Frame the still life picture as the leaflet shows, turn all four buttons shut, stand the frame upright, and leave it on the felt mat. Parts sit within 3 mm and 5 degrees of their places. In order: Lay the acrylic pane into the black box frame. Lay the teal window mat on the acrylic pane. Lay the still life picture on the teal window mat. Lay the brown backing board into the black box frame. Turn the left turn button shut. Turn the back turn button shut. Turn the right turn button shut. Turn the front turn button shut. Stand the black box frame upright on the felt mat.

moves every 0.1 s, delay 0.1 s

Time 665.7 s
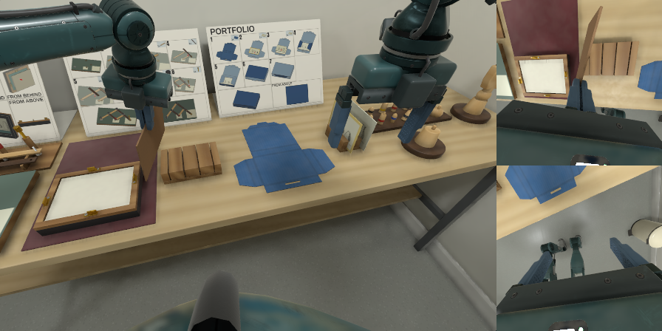C544 R546557324500600500599500511110e604490278 L438575357478596515597523497002e401517292

L480498487506514511500
L481499487506514511500
L481499487506514511500
L481499487506514511500
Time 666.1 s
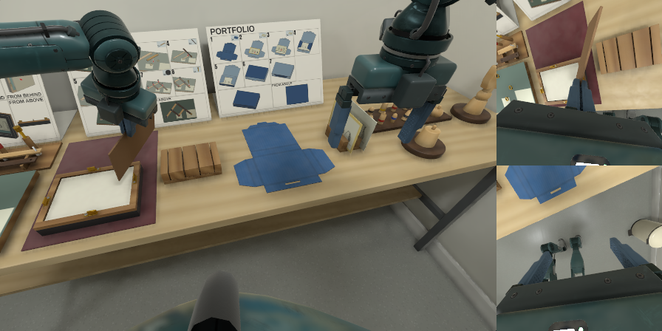C544 R546557324500600500599500511110e604490278 L430575351467590529590539480002e393516286

L481500487505513511500
L481503487505513511500
L482507487506514512500e482501481
L482510488506514512500e481504480
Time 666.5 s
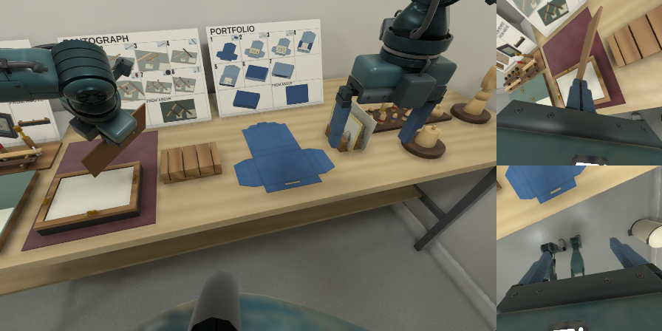C544 R546557324499600500599500511110e604490278 L422575345461581544576555466002e384516278

L482511488506513511500e482507480
L482512487506513511500e481509478
L483512486506514511500e481512476
L483513486506514511500e480518473
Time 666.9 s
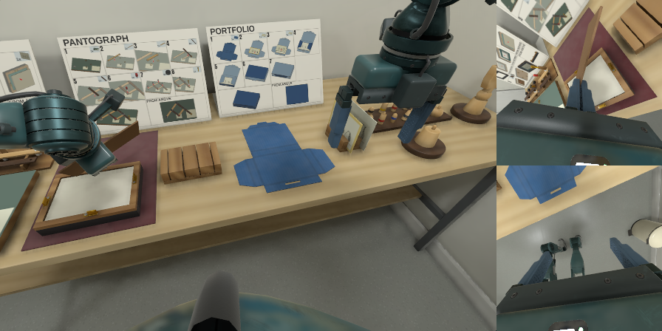C544 R546557324499600500599500511110e604490277 L414579340459570559558570458002e377518269

L483512487506514511500e480523470
L484512487506514511500e481524467
L484512486507514511500e482528461
L484512486507514511500e484528457
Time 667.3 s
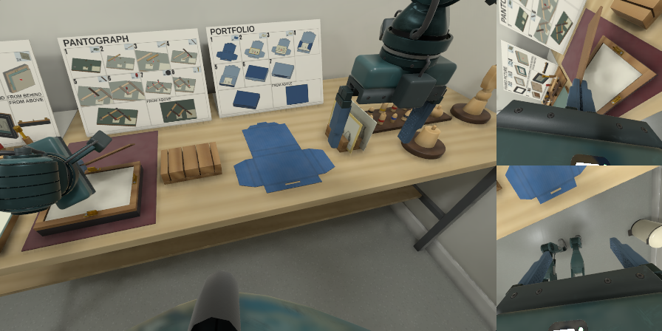C544 R546557324499600500599500511110e604490278 L408585334463558573537581454002e368527256

Re501501500 L484511487506513511500e488522457
L486510488506512510500e492514460
L489512490505510508500
L493513493503507506500
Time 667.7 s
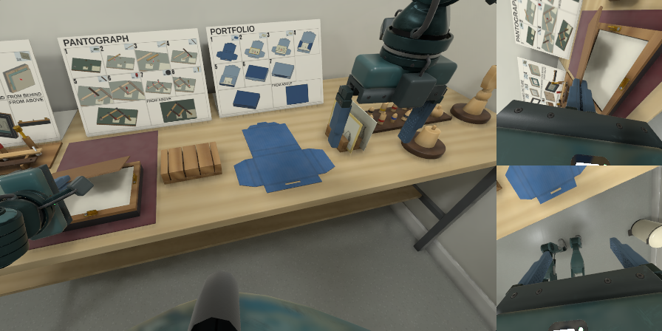C544 R546557324499600500599500511110e604491278 L401590328471546584515589457002e363537239

L496511497
L499508499
L500505500
L500502500500500500500
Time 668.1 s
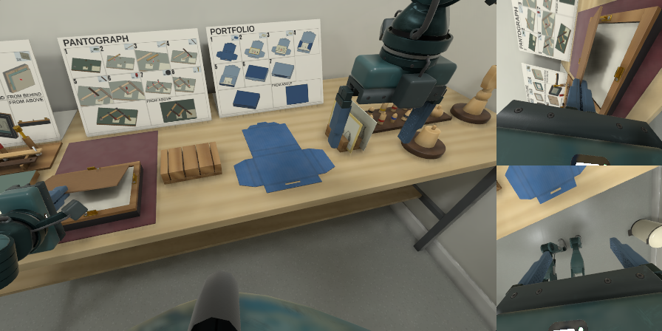C544 R546557324500600500599500511110e604491278 L399594326474542587507591459002e363538235

hold
hold
hold
L499504504501501500500
L499508507502501500500
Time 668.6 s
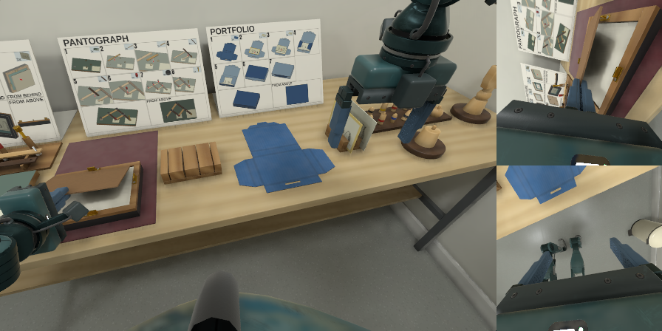C544 R546557324500600500599500511110e604491278 L399595326474542587507591458002e363538235

L500509506
L500507503
L501504502
L502501502
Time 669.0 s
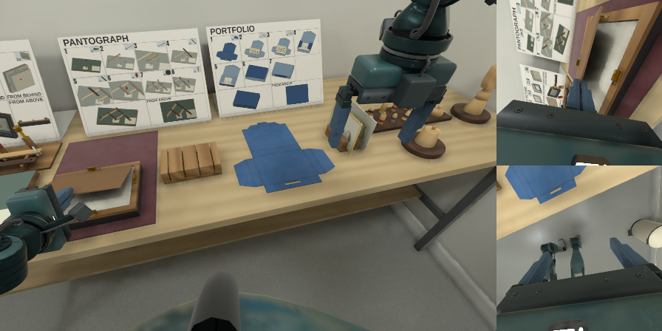C544 R546557324500600500599500511110e604491278 L399598328475540588507591460002e363539238

L501501502500500498500
L499502501
L499502500501500497500
L499502500
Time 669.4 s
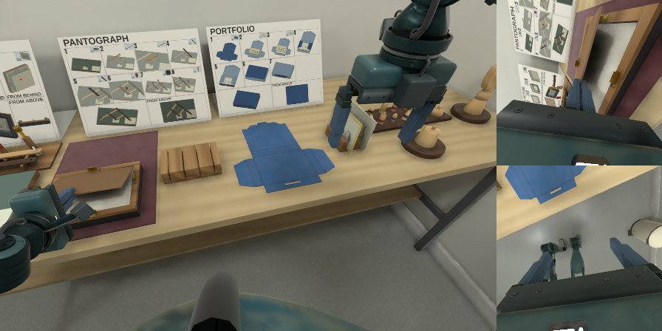C544 R546557324500600500599500511110e604491278 L399599329475541588508591460002e363539239

L499501501
L499500501
L499500501
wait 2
L499500501500500500526
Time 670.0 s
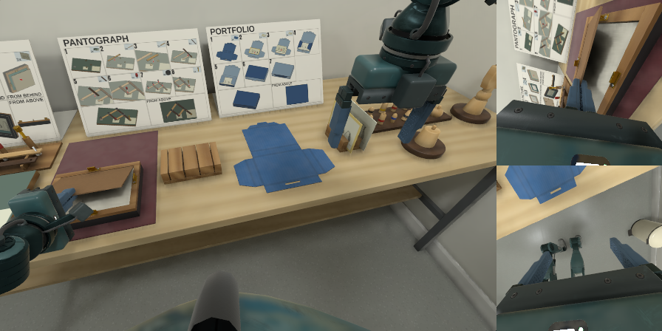C544 R546557324500600500599500511110e604491278 L399600329476541588510591460002e363539239

hold
hold
hold
hold
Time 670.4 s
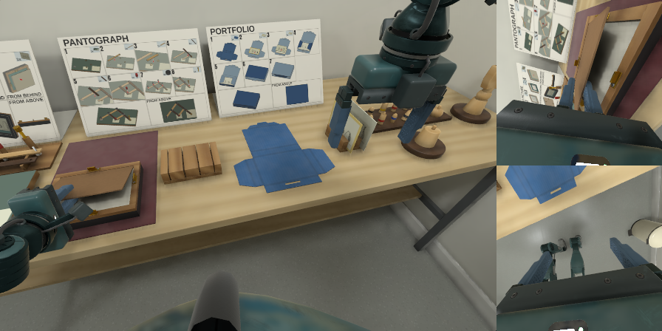C544 R546557324500600500599500511110e604491278 L399600330476541588510591460022e363539239

hold
L500502500497500499500
L500504500493500498500
L500506500488500497500
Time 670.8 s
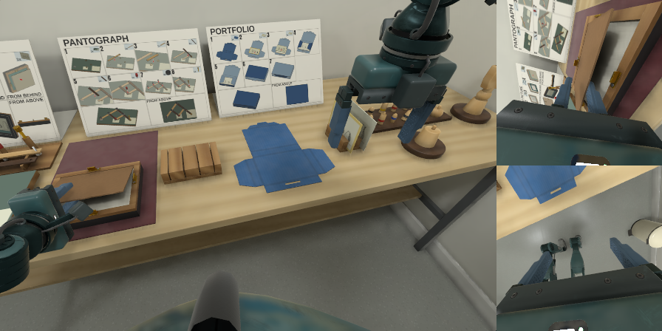C544 R546557324500600500599500511110e604491278 L399600330476542587511591459028e363539239

L500508499485500496500
L500509499484500495500
L501510499484500495500
L502508498484501496500
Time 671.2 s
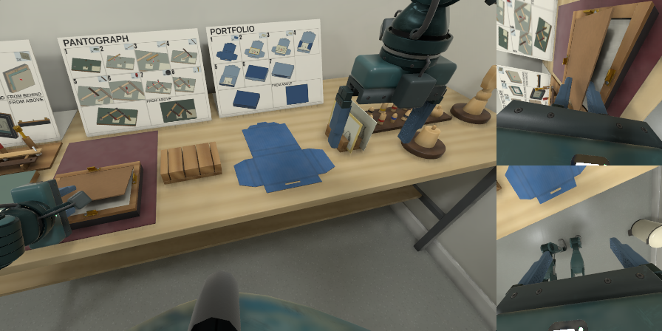C544 R546557324500600500599500511110e604491278 L398603329479560577516580442028e363537239

L502506496486501497500
L502503494489500497500
L502501492490499497500
L502497490491499498500
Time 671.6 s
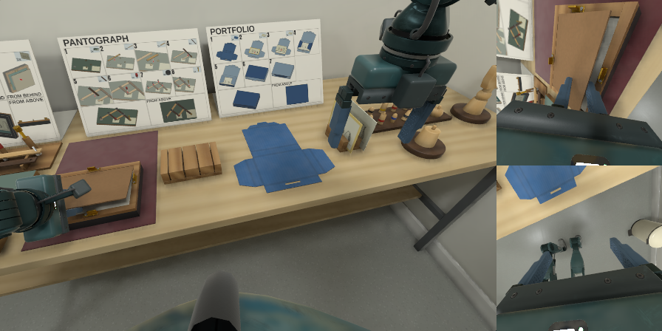C544 R546557324500600500599500511110e604491278 L399606328483576563519565427028e363535241

L503492489491500498500
L502492490492500498500
hold
L500499499
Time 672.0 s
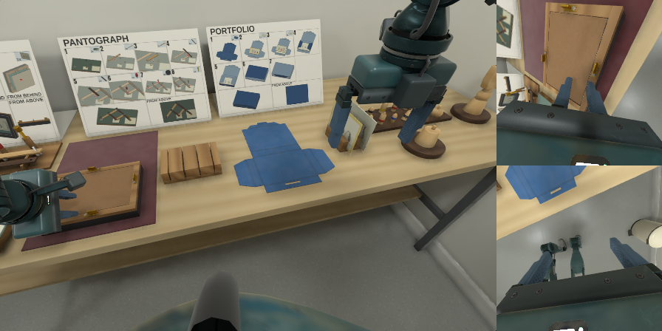C544 R546557324500600500599500511110e604491278 L400604323486584553521555419028e363534239

L500500500
hold
L499500500499503501540
L498499501498507502540
L497499503496512503540
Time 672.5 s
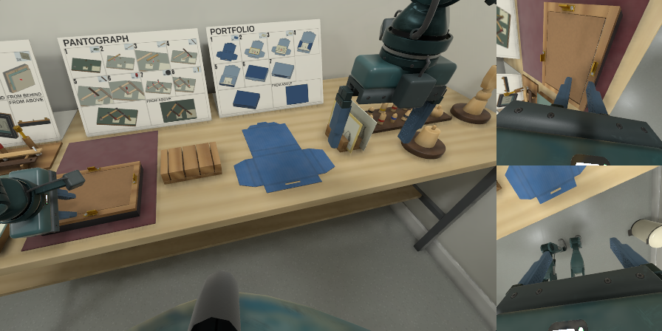C544 R546557324500600500599500511110e604491278 L400603323486584552520554418033e363534239

L496499504495515504538
L495499503494517505500
L494498503494518505500
L495498503494518504500
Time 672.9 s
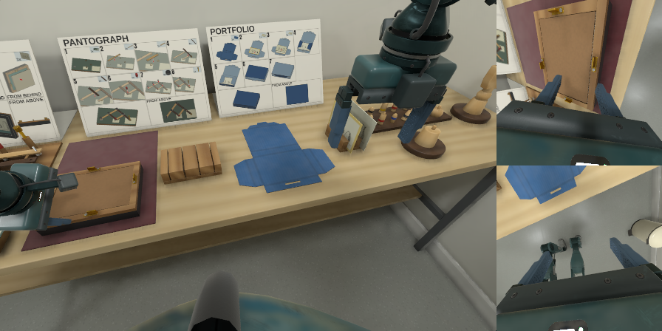C544 R546557324500600500599500511110e604491278 L399603324492587548499548412069e363533238

L495499503494518504500
L495499503494518505500
L494498503494518505500
L494498504494518505500
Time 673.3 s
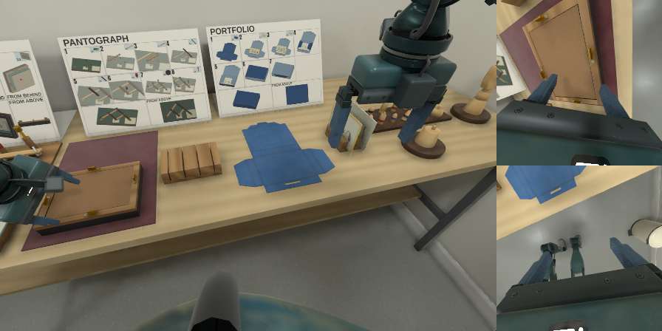C544 R546557324500600500599500511110e604491278 L397602325499591541473539412080e363532239

L494499504494518505500e503493511
L495501503494518505500
L494501502494517505500
L494503502494517505500
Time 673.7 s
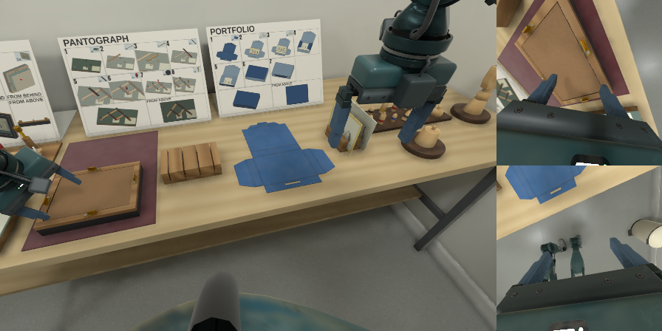C544 R546557324500600500599500511110e604491278 L394602327502595532448529420080e364530243

L494503503494518505500
L494503503494518505500
L494503503494518505500
L494503503494518505500
